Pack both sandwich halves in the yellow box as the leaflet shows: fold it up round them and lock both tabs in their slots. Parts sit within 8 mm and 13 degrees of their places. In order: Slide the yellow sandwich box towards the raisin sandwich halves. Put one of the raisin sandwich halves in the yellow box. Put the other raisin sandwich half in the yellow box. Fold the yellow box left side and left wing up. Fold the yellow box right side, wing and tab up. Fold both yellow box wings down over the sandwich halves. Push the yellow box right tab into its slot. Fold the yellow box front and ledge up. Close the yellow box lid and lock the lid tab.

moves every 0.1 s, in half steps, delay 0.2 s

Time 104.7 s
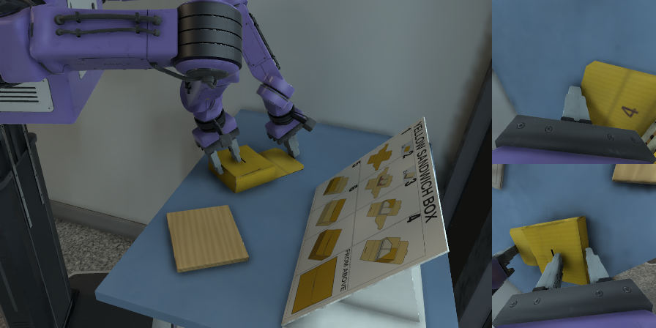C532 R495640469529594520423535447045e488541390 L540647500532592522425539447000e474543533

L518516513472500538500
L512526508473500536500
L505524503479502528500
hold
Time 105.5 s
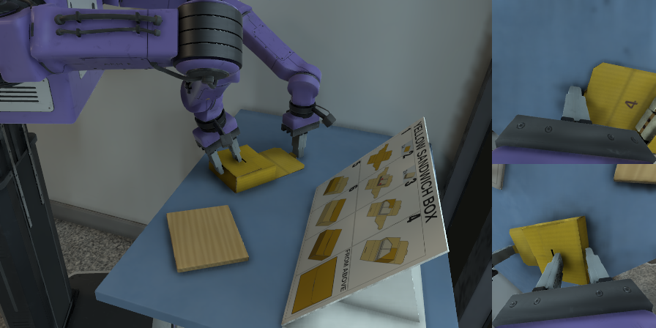C532 R495640470529594520423535447045e488541390 L543649502505600503418505443000e474554533

L488506492
L479506485
L477506484
L479504487500498500500
L488500492
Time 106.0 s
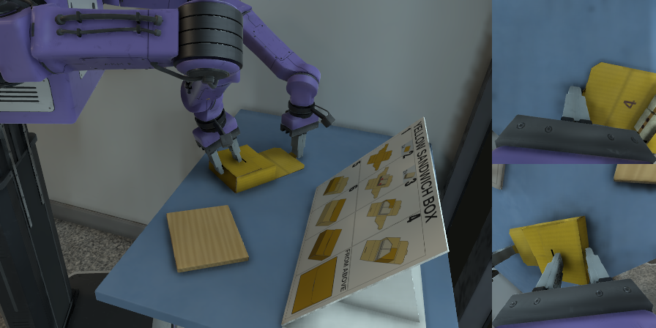C532 R495640470529594520423535447045e488541390 L542649501505600503418506443000e474554533

L493492496
L493482496
L492472494
L488464492
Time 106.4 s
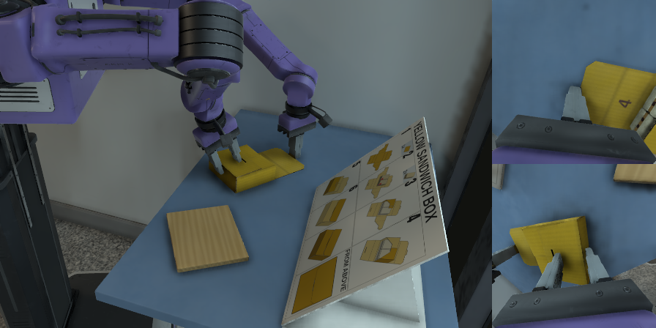C532 R495640470529594520423535446045e488541390 L540649501505600503419506442000e474552534

L484460487
L479458485
L473460482498500504500
L471466479494500508500
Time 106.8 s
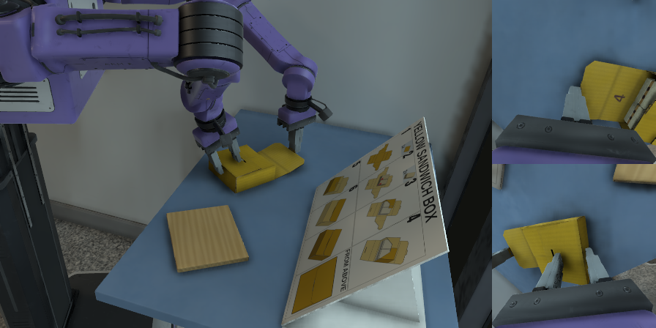C532 R495640470528594520423535446045e488541390 L539643500506600503419507442000e474549536

L467474477490500515500
L465482476482500527500
L461494471475500537500
L455508469470500543500
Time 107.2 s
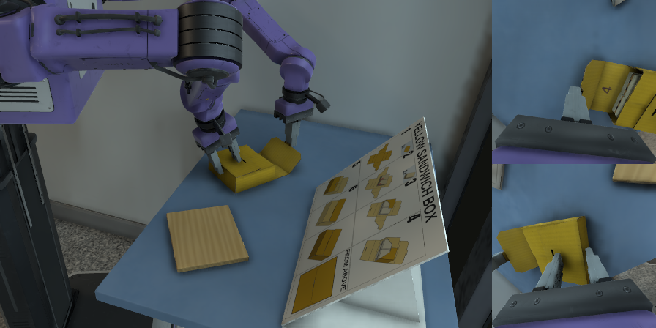C532 R495640469528594520423535446045e488541390 L536638497502600501418502442000e473544538

L454522466469500545500
L462530472473500536500
L469536478480500526500
L477538484
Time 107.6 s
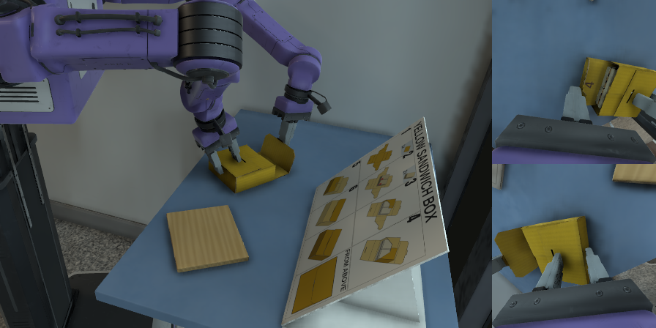C532 R495640470528594520423535446045e488541390 L529638493481597487421477444000e473548537

L481538488
L485532490
L488524492
L502514501505500494500
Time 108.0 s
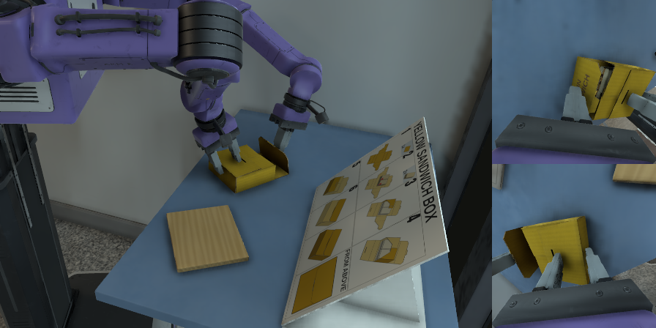C532 R495640470528594520423535446045e488541390 L526643490473594480423467446000e473554535

L517508511513500484500
L524512519520500474500
L526520520523500467500
L518526513524500465500
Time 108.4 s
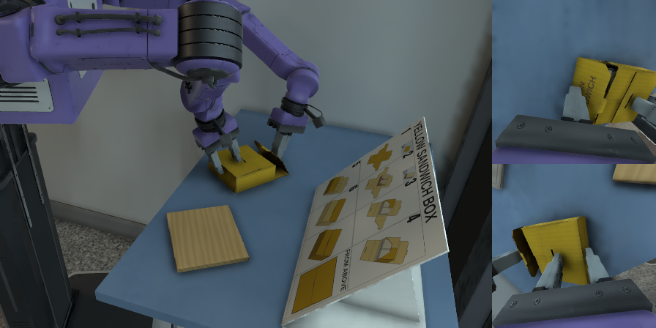C532 R495640470528594520423535446045e488541390 L526645490477596483422471445000e473555535

L511526505524500465500
L499520497518500473500
L489510490
L487500489
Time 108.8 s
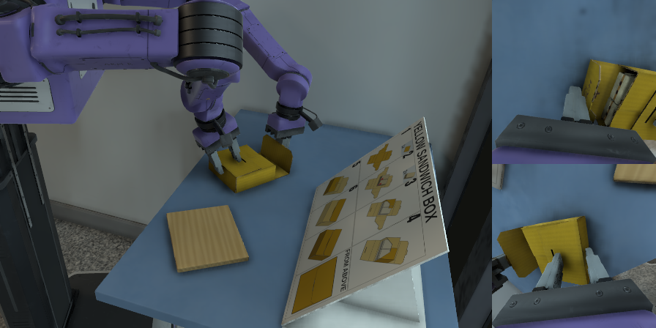C532 R495640470528594520423535446045e488541390 L528649492494600495419492442000e473552537

L488496492499500502500
L494490495494500508500
L494482495490500515500
L490476493485500521500
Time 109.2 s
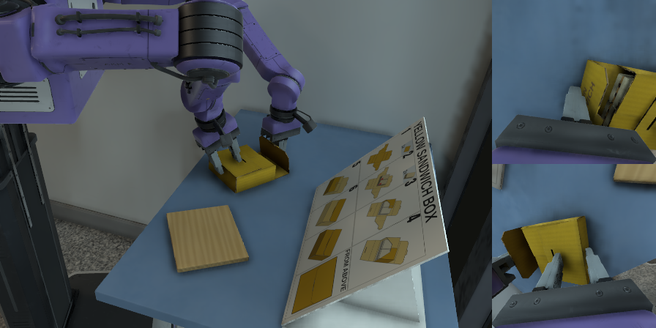C532 R495640470528594520423535446045e488541390 L527649492499600499418498442000e473550537

L488472492481500524500
L486470488479500528500
L482470487479500528500
L479472485481500529500
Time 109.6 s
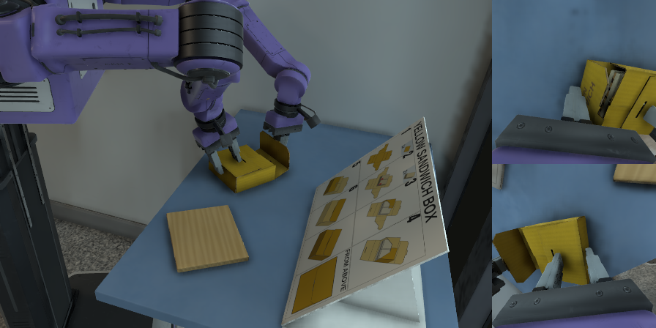C532 R495640470528594520423535446045e488541390 L526646491489599492419486443000e473550538

L476476481483500525500
L472482479487500518500
L469488478
L468496475500500500500
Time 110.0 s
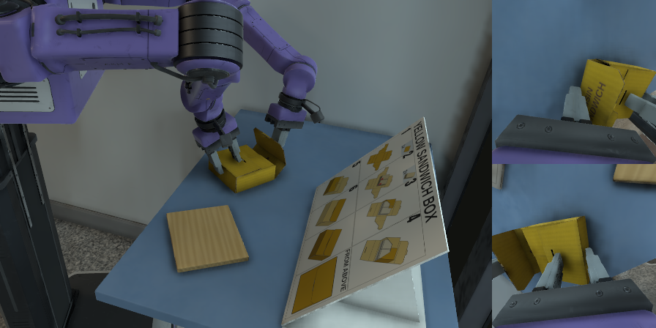C532 R495640470528594520423535446045e488541390 L524642489477596484422472445000e473551538

L474498480506500492500
L511492505
L548484533502498496500
L556484539
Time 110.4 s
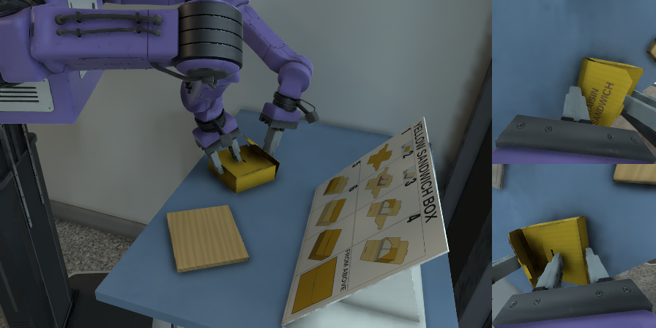C532 R495640470528594520423535446045e488541390 L519640486476596483422470445000e472550539

L541488530
L518496513499500502500
hold
hold
